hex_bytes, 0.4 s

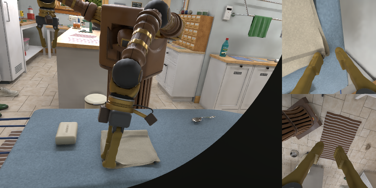R -410 169 906, 0 100 0, -98 0 -21, 25. L -41 326 375, -11 94 -32, 24 -29 -93, 30. Camera 1235, 4 37 93, 99 -12 0

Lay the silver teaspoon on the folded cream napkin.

800800800800800800C0DA4777163C84284D778B43
